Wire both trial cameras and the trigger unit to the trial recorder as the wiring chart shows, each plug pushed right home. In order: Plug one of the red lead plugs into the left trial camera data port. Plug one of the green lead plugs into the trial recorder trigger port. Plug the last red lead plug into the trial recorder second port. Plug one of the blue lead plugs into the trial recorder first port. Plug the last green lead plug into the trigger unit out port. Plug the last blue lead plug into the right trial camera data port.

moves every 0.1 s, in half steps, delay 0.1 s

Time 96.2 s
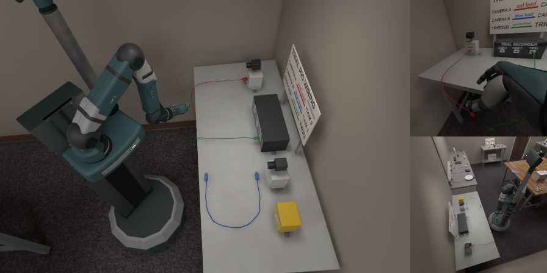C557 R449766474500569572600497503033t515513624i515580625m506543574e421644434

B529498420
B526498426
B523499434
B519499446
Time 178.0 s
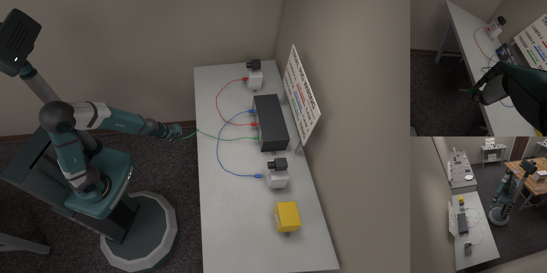C557 R442759418494600496581507558002t516535624i516558625m506545563e377639366

R546480418528576514500
R548482414528576511500
R550486410527574510500
R554490405529574509500
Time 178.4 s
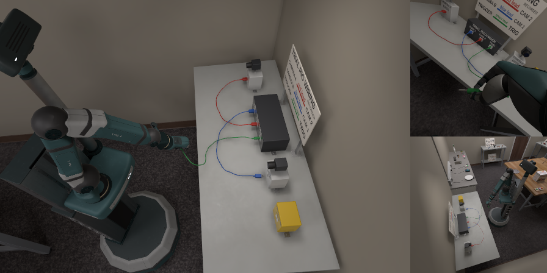C557 R451755403489597521599509511002t516535624i516558625m506545563e374638361

R557496403529576506500
R562500399531576505500
R564506395531576502500
R567510393532574499500
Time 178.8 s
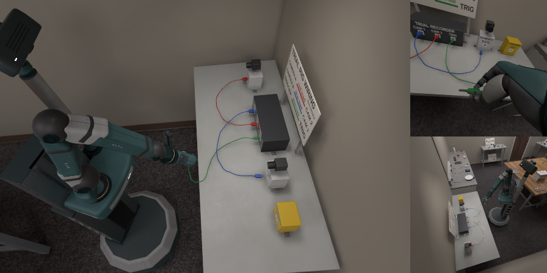C557 R463754386502589545591517462002t516535624i516558625m506545563e376638358

R566512394532574499500
R562512399532568499500
R555510409529562496500
R542508429522546496500
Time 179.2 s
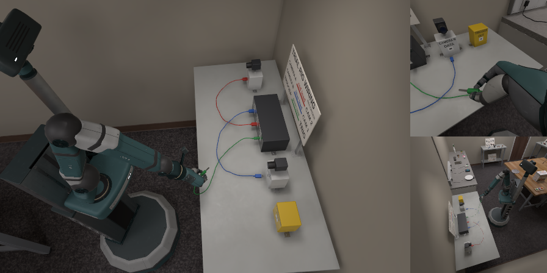C557 R477756368528577557563530428002t516535624i516558625m506545563e385640355

R527506450515530496500
R514502472506516498500
hold
R500500493500502500500
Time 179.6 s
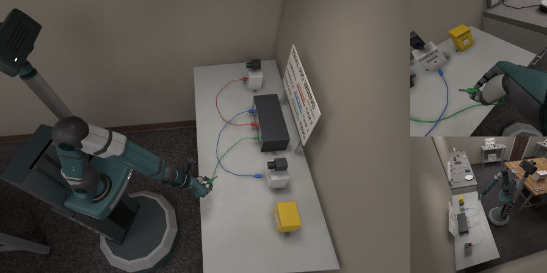C557 R483756360540571558549537421002t516535624i516558625m506545563e390642353

hold
hold
hold
R514504489502506499500
R529510476506512498500
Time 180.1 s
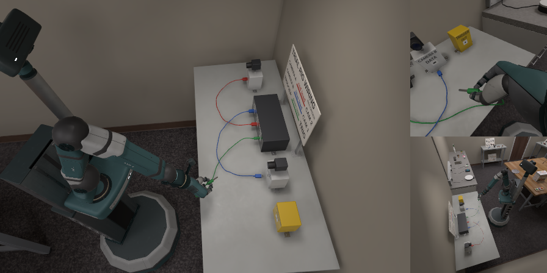C557 R483756360541571558549537421002t516535624i516558625m506545563e390642353

R553518458510522497500
R570522443515530494500
R579528432518536494500
R579532429520536493500
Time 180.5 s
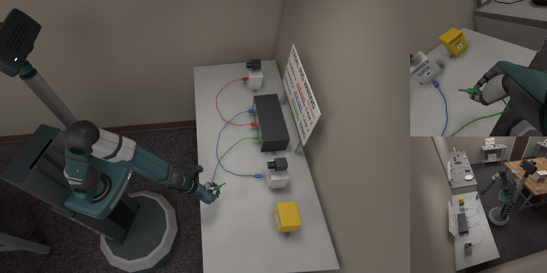C557 R493759353550566556538542417002t516535624i516558625m506545563e399646351

R581534428520536493500
R581536428518536491500
R579538429520534490500
R576540428520534490500
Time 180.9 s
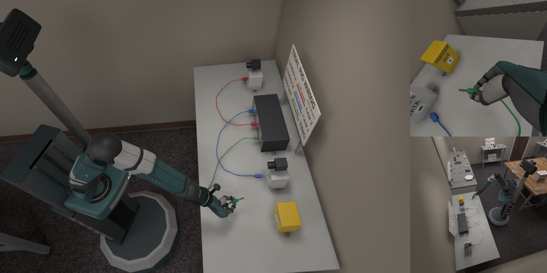C557 R510766339566556550519552417002t516535624i516558625m506545563e413655346

R570538436518530491500
R558534444517526492500
R542524459511520494500
R527516473508512497500
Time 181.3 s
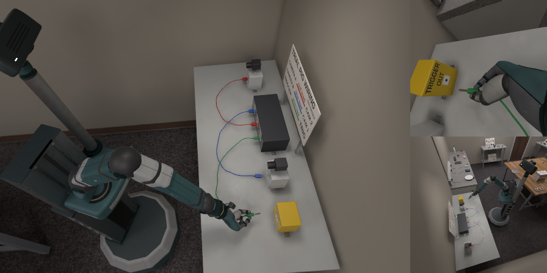C557 R526773327578546542505562422002t516535624i516558625m506545563e424667341

R514506485503506498500
R504502492
hold
R499500498
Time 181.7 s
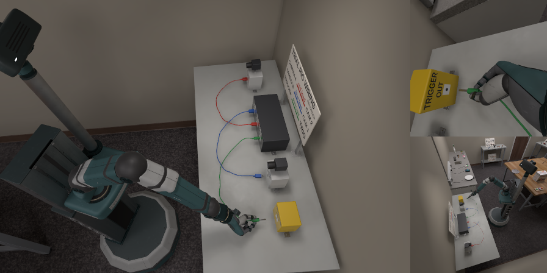C557 R530775323581543539502565424002t516535624i516558625m506545563e427670339

hold
hold
R514500502
R530500503503500500500
R541500505
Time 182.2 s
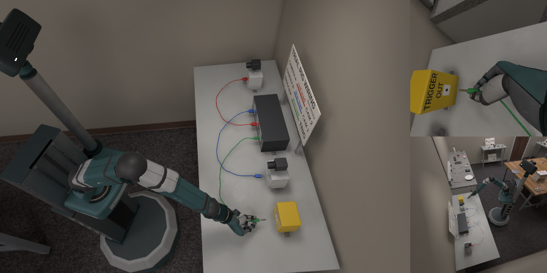C557 R530775323581543539502565424002t516535624i516558625m506545563e427671339

R544500505503500500500
R535498504
R524498502
R511498502
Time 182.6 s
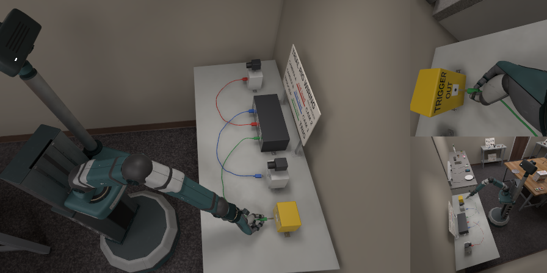C557 R539776324581543540502566425002t516535624i516558625m506545563e431675340

R503500500502502499500
hold
R500500500500500500500
hold
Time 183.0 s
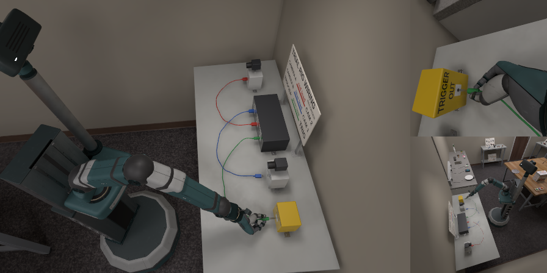C557 R540775324582542540502567426002t516535624i516558625m506545563e431676340

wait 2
R503500500
R507500500
R508500501
R507500500
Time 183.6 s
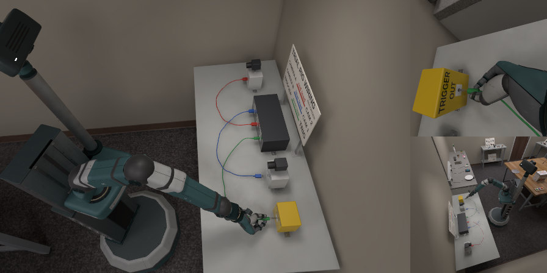C557 R541775324582542540502567425002t516535624i516558625m506545563e431677340

R508500501
R510498500
R513498500
R510500500500500500500
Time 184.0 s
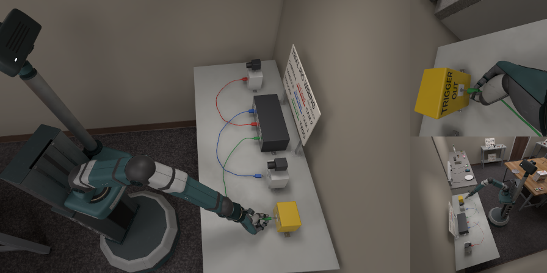C557 R543775324581542540502567426002t516535624i516558625m506545563e432678340

R510500500
R510500500
hold
R500500500
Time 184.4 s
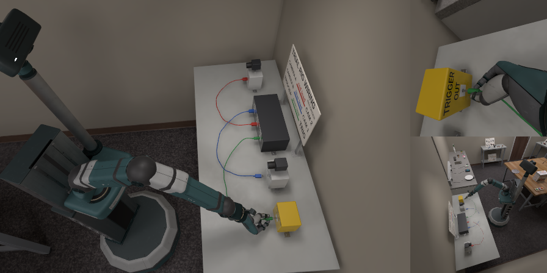C557 R544775324581542540502567426001t515535624i516558625m506545563e433679340

Rt504513496m500500499
hold
hold
hold
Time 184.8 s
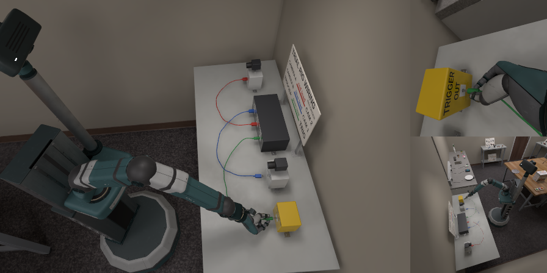C557 R544775324581542540502567426002t516535624i516558625m507545563e433679340

hold
hold
Rt503522492i504479491m500500501
R502500499t504532485i506469484
R504500499t504533484i507468483
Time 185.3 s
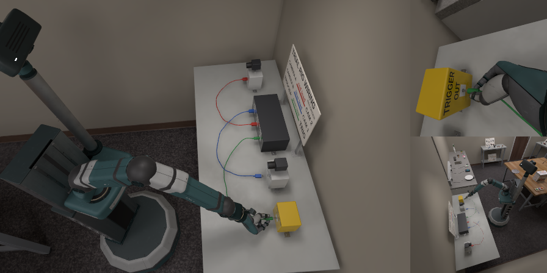C557 R544775325581542540502567426001t516535624i516558625m507545563e433679340

R507500500
R513500500i507467482m500500499
R516500501
R517500500
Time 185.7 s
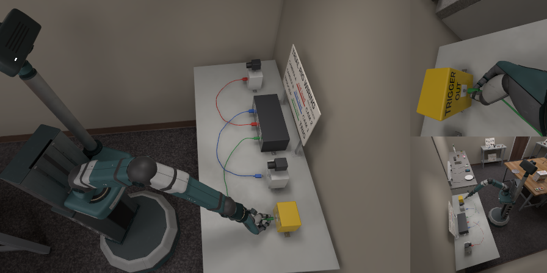C557 R545775325581542540502567426000t516536624i516558625m507545563e433680340

R518500501500500500500
R523500501
R526500501
R527500500
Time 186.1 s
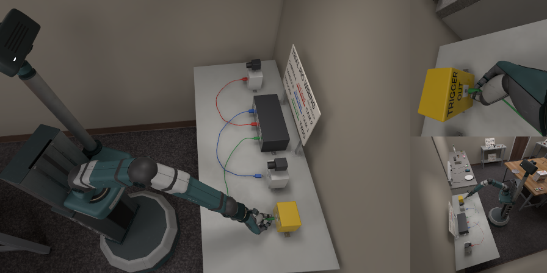C557 R547775325581543540502567426000t514536624i516558625m507545563e434681340

R528502501
R524500502
hold
R518502501
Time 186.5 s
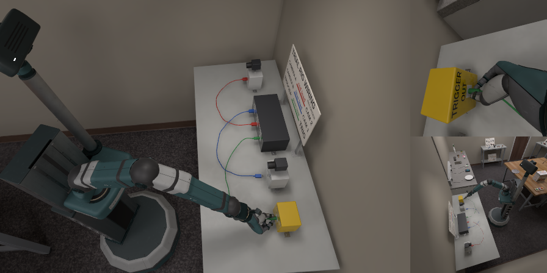C557 R549775325581543540502567426000t514536624i516558625m507545562e435683340

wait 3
R516502501500500500500t502517494i503482493
R514502499t500501500i500499500
R513502500t500498500i500502500
R508502501t501496500i500504500
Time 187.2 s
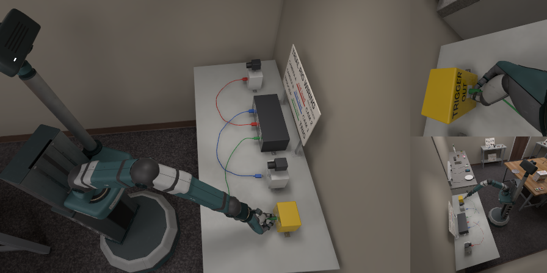C557 R550775325581543540502567426002t512534624i516559626m507545562e435683340

Rt502490500i500510500m500500502
R497500500t502479499i499521499m500497504
R497500500t501483500i499516500m500499507
R493498498t501490500m500500506
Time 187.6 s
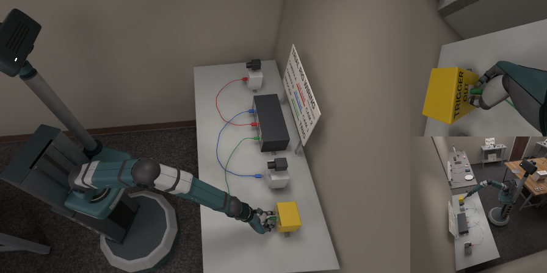C557 R550775325581542541502567426023t515520624i515574625m507543565e435684340

R475490493498500501500t500498500m500500506
R452480486m500500505
R421466477494500502500
R393458470492500506500
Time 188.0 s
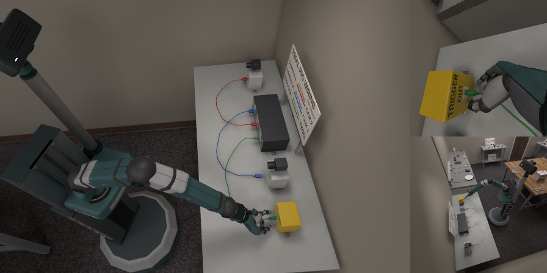C557 R544773323581543540501566425031t515515624i515579626m507543573e433679339

R375456463490498507500t500500501
R370460462488496511500
R369464461487496512500
R369466461488496514500
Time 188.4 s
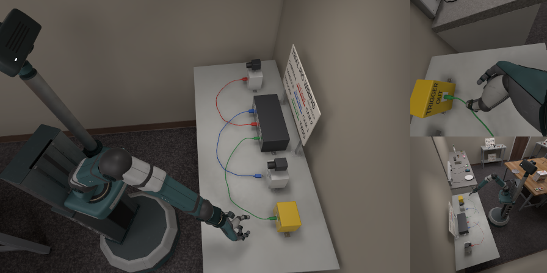C557 R518765315578550537499561420031t515515625i515579626m507543574e418662338

R369468458488498514500
R368470453489500516500
R369476448491502514500
R371480444492506513500
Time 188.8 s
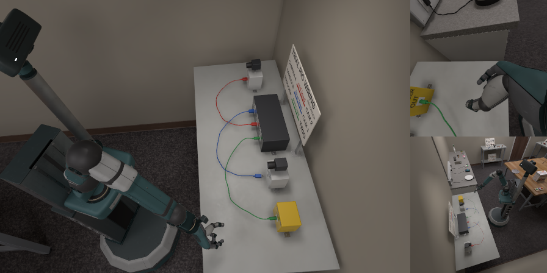C557 R491758306573560534495554416031t515515625i515579626m507543574e401649337

R374484437494510515500
R374488431496512515500
R375492429496514515500
R375494426497516512500
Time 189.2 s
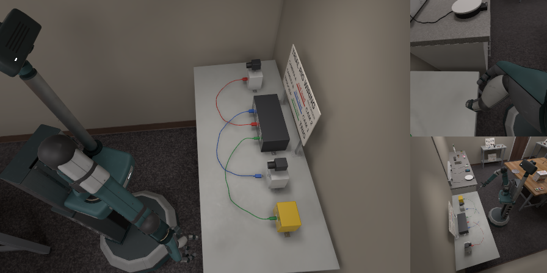C557 R466756293569567526484549415031t515515625i515579626m507543574e385642338

R374494424498518514500
R373494423498518514500
R370494425498520514500
R368494429500522513500
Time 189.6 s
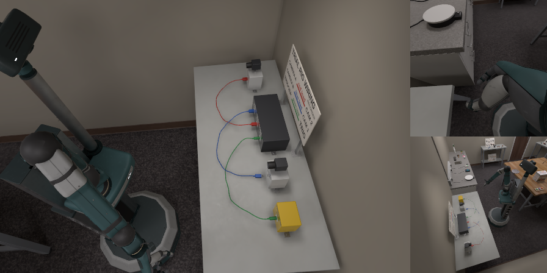C557 R441755279565574516469546417031t515515625i515579626m507543574e374639339

R364496434500524510500
R360498439500526510500
R356498447499528508500
R354498451498530507500
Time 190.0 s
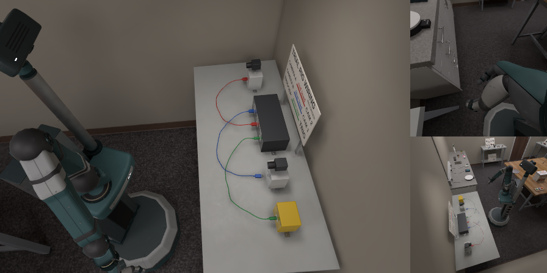C557 R415754266562578505453543423031t515515625i515579626m507543574e367638341

R352500455498532507500
R352500455499534506500
R353500457499534506500
R357500459499532506500
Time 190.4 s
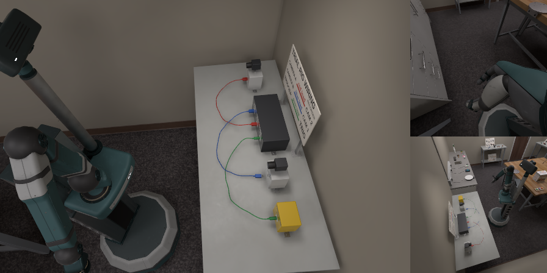C557 R387754257559580491435541436031t515515625i515579626m507543574e363637343

R372500465499528506500
R393500473501522504500
R420500480500516503500
R444500485500512503500
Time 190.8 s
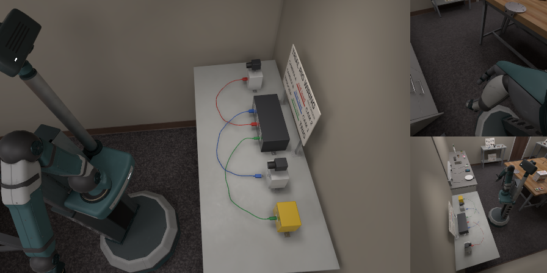C557 R365754251555582481424539448031t515515625i515579626m507543574e360638340

R467500492
hold
hold
hold
